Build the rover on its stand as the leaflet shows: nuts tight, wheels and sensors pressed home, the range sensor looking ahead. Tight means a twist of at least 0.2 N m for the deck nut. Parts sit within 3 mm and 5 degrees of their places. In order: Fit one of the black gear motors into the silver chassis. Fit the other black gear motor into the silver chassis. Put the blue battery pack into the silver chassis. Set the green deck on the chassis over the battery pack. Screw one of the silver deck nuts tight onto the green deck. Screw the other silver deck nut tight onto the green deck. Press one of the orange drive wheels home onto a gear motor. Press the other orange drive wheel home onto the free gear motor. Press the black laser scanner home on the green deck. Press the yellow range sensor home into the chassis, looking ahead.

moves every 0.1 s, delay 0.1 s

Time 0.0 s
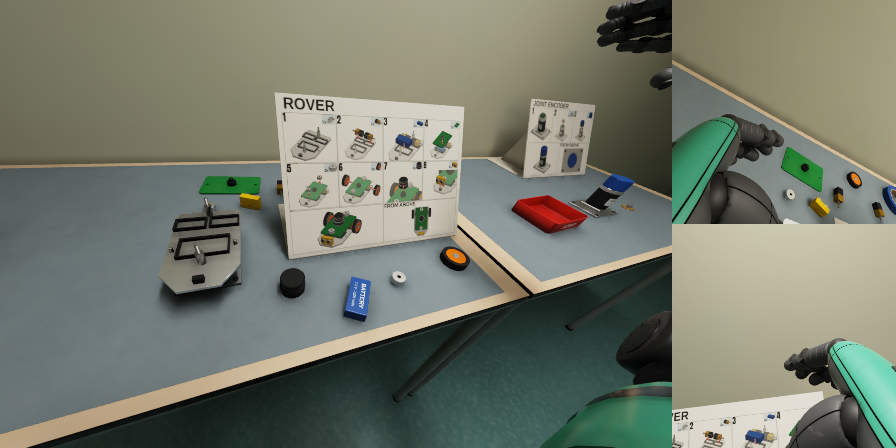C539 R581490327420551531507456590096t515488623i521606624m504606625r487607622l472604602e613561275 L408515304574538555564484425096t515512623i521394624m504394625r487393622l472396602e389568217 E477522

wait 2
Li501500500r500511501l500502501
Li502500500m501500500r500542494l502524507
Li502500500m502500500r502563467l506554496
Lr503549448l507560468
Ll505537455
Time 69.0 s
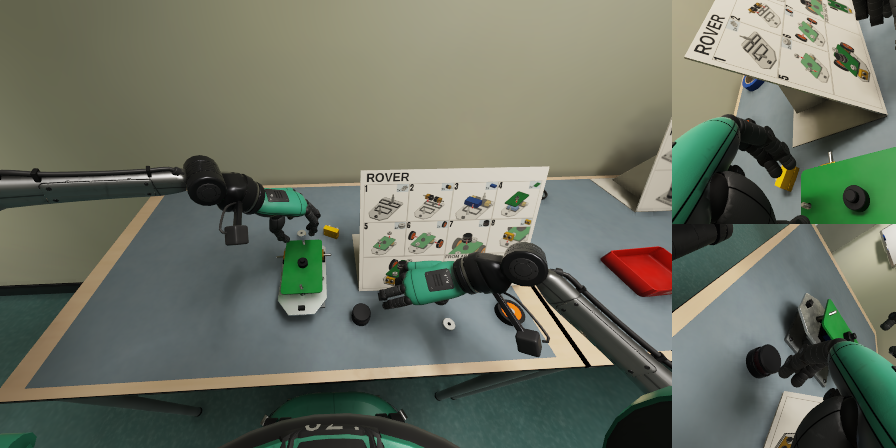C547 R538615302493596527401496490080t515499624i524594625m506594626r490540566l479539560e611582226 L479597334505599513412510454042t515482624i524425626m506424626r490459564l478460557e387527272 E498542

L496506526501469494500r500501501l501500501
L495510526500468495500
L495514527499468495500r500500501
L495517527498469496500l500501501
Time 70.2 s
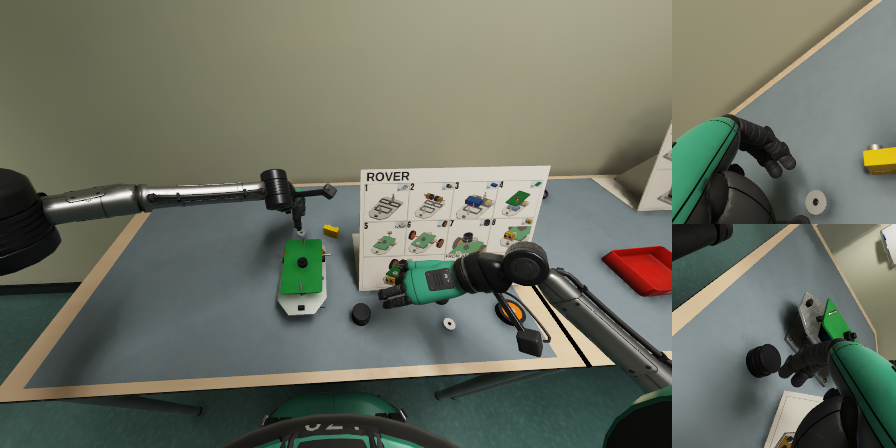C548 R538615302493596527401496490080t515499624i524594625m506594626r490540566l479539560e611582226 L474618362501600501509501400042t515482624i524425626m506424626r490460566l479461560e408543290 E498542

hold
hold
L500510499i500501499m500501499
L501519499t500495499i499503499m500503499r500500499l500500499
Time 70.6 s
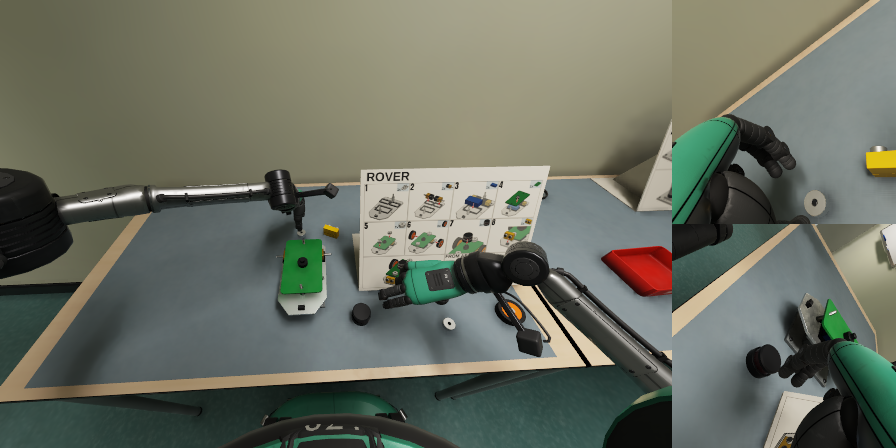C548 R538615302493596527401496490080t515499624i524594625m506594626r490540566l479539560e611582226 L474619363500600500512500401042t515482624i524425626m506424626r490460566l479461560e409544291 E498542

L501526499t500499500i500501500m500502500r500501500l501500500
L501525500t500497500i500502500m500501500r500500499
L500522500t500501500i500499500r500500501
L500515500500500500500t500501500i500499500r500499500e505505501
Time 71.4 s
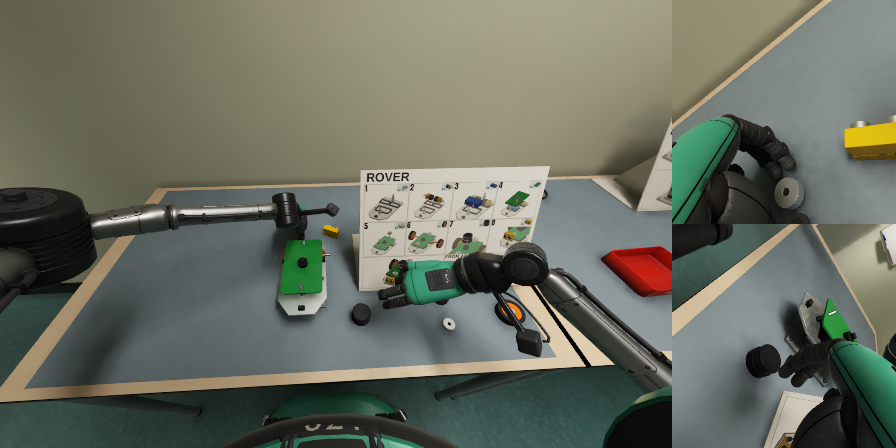C547 R538615302493596527401496490080t515499624i524594625m506594626r490540566l479539560e611582226 L474632362500600500512500401038t515480624i524426625m506427625r490459566l479461560e412551291 E498542

Lt500498500i500502500m500502500r500501500
Lt500492500i500508500m500508500
Lt500489500i500511500m500511500
Lt500493500i500507500m500507500
Li500502500m500501500r500500499l500500499
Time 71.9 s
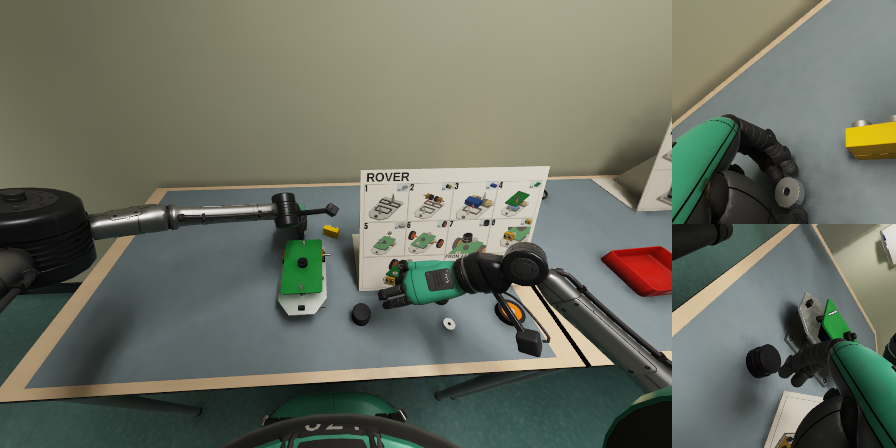C547 R538615302493596527401496490080t515499624i524594625m506594626r490540566l479539560e611582226 L474632362500600500512500401025t515473624i524434625m506434625r490460566l479461560e412551291 E498542

Lt501492498i499502499m500503498r500500497l500500498
Lt501486496i499505498m500506497l500500497
Lr500500497
Lt501489497i499506498m499506498r500500497l501499497
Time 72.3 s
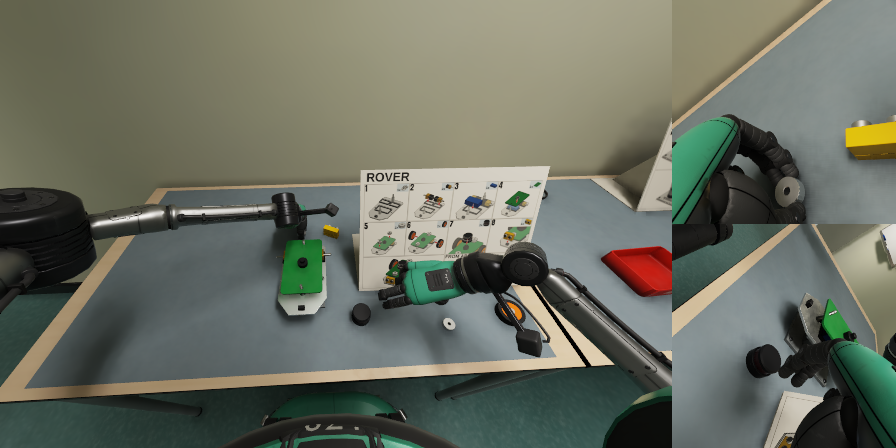C547 R538615302493596527401496490080t515499624i524594625m506594626r490540566l479539560e611582226 L474632362500600500512500401019t515470624i523436625m507435625r490460564l479461558e412551291 E498542

Lt500492498i499505499m499505499r500500497
L500498500r500500497l501499498
L500491500i500504499r500500497l500500498
L501481500l500500498
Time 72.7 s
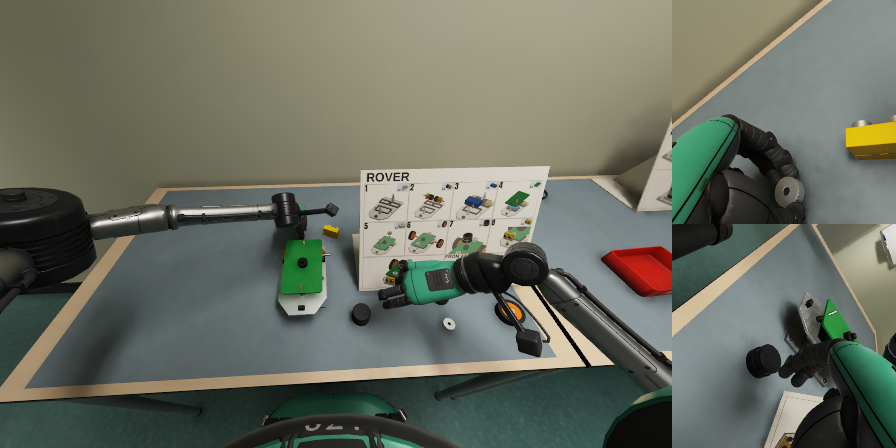C547 R538615302493596527401496490080t515499624i524594625m506594626r490540566l479539560e611582226 L474632362500600500512500401019t515470624i523436625m506436625r491460560l479460554e412550291 E498542

L502470499502502503500
L505461496505505508500r499499498l500499499e498479503
L507451493510508515500t501491498m500506498l500499499e501473505
L509443489514510520500t501489497i499505499e503470505
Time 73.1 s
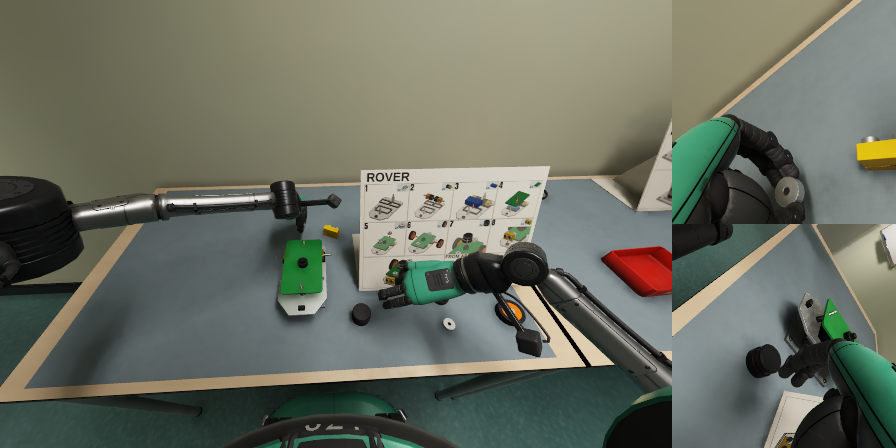C548 R538615302493596527401496490080t515499624i524594625m506594626r490540566l479539560e611582226 L475621362495600504509504400019t515470624i524437625m506436625r490460558l479460552e410545291 E498542

L508440486517511523500t501488496i499506498m500507497r500498499l500499499e504470504
L506440484520511524500t501487496e505470503
L504441481521509523500t501486496i499507498m500508497e506471502
L502441478522507521500r500499499e504472500
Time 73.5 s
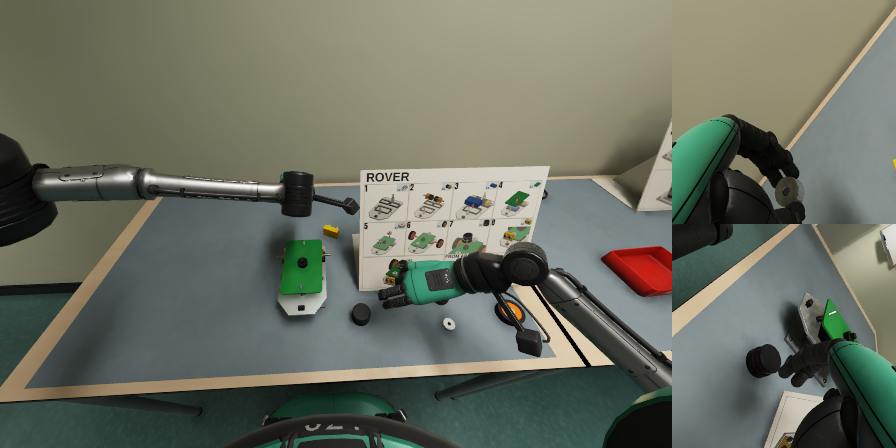C547 R538615302493596527401496490080t515499624i524594625m506594626r490540566l479539560e611582226 L476597358468590529489527404018t515470624i524437625m506436625r490458556l478458551e411533293 E498542

L500445476522504517500e504474499
L499453475520501512500e504478499
L500465478515497503500
L500479482510492495500
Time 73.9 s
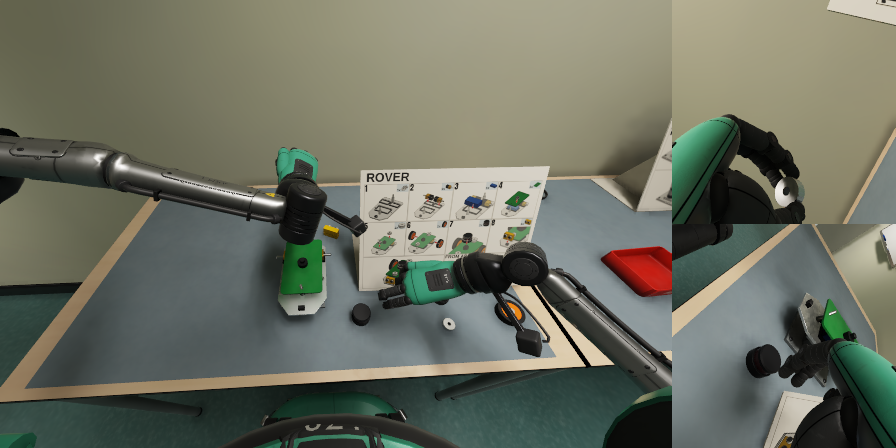C547 R538615302493596527401496490080t515499624i524594625m506594626r490540566l479539560e611582226 L476574350452567556474551418018t515470624i524437625m506436625r490457556l478458551e412522292 E498542

L501496489503488487500
L501510495497485482500
L502521499492483478500t500488497i499505499m500506498
L502526501490482476500t500491498i499504499m500505498
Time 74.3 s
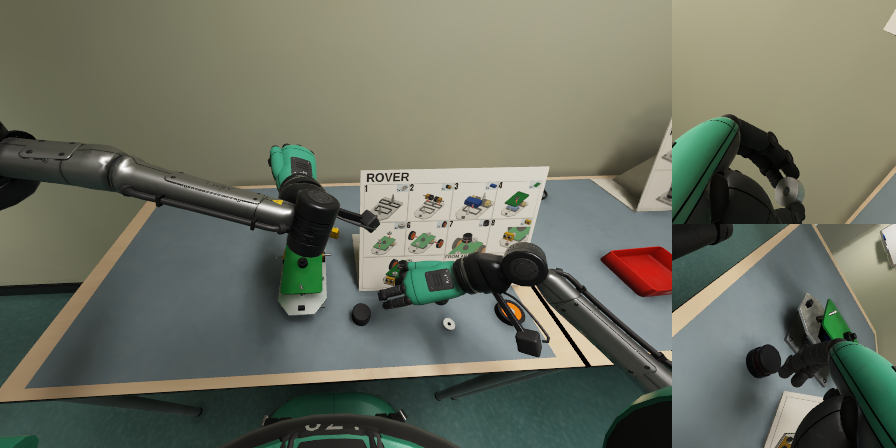C547 R538615302493596527401496490080t515499624i524594625m506594626r490540566l479539560e611582226 L476570344455571554495558419018t515470624i524437625m506436625r490457556l478458551e415526294 E498542

L502529501488481477500e505526503
L502530499488480478500t501490497m500506498e505525502
L502530497487479478500t501488497i499505499e505525501
L501531496487479479500t501486496i499506498m500507497e503519500
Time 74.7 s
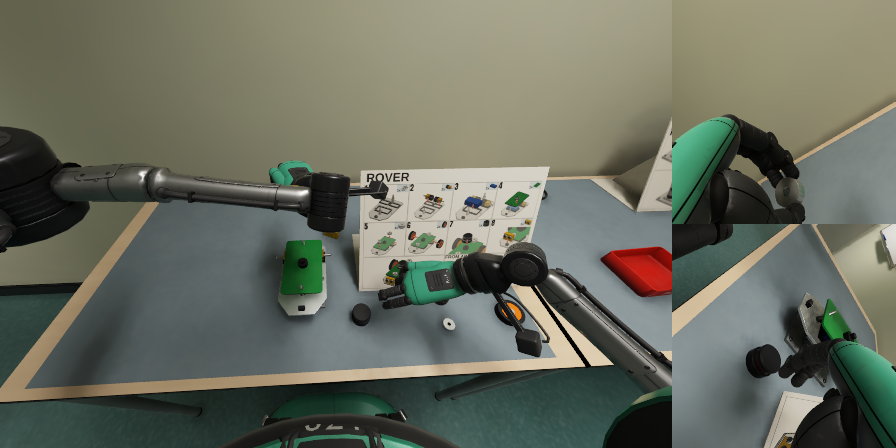C547 R538615302493596527401496490080t515499624i524594625m506594626r490540566l479539560e611582226 L478583343470590530534540415019t515470624i524437625m506436625r490457556l478458551e417537295 E498542

L501529496487480481500t501488497i499505499m500507498e502506500
L501526495488481483500t501487496i499506498m500508497e502496501
L501520494490484487500t501486496e501493501
L501513495493488491500e499500500
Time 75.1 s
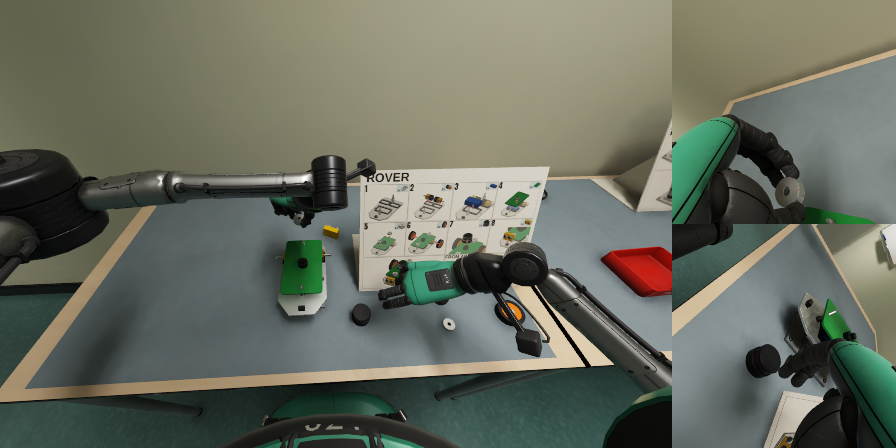C547 R538615302493596527401496490080t515499624i524594625m506594626r490540566l479539560e611582226 L479596341491599507566511425018t515470624i524437625m506436625r490457556l478458551e418541295 E498542

L500506498496493495500e500501500
Lt501488497i499505499m499507498
L500499500t501490498i499504499m499506498
hold
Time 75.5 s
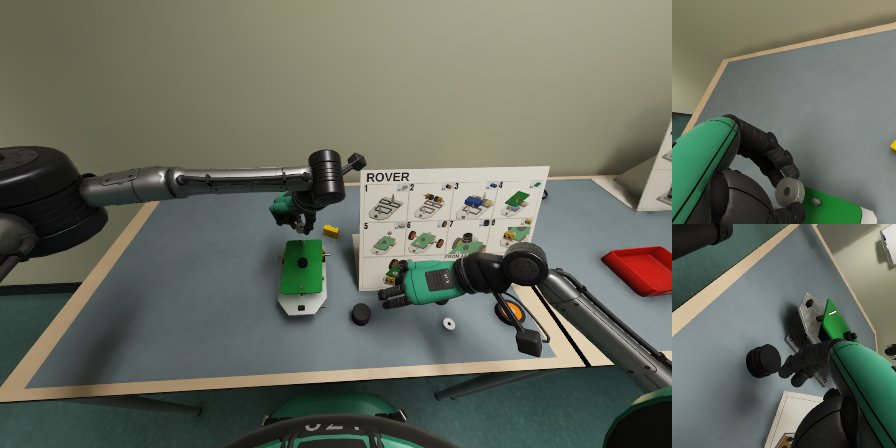C547 R538615302493596527401496490080t515499624i524594625m506594626r490540566l479539560e611582226 L480599339500600500575500433018t515470624i524437625m506436625r490457556l478458551e418541295 E498542

hold
Lt501490497
L500505501
L501516501500500499500
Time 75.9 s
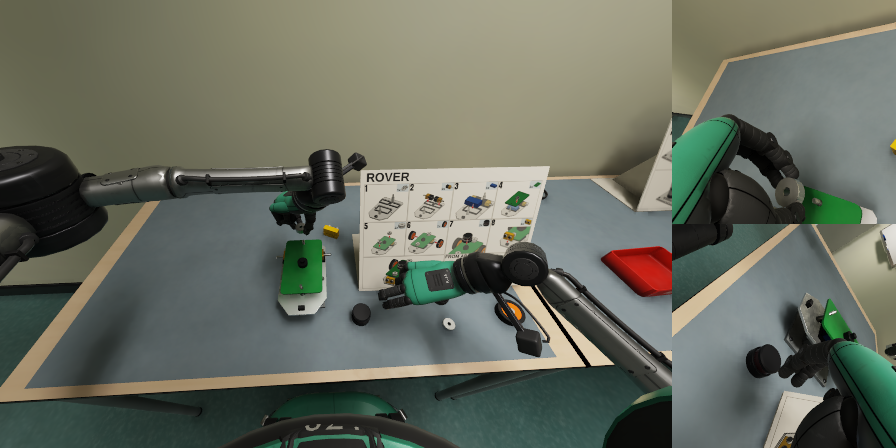C547 R538615302493596527401496490080t515499624i524594625m506594626r490540566l479539560e611582226 L480599339500600500574500433019t515470624i523437625m506436625r490457556l478458551e418541296 E498542

L501522501500500498500
L500521501
L499514501
L500507499
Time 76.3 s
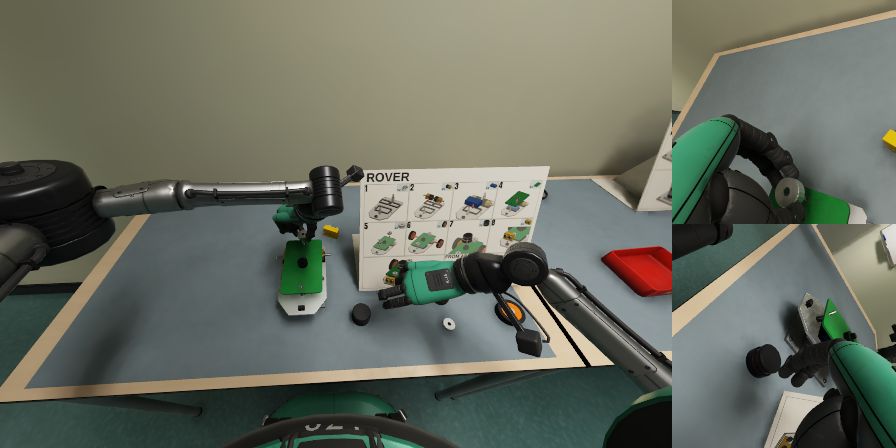C547 R538615302493596527401496490080t515499624i524594625m506594626r490540566l479539560e611582226 L480607340501600500574499433019t515470624i523437625m506436625r490457556l478458551e418544295 E498542

hold
hold
hold
L500502500
L500505500
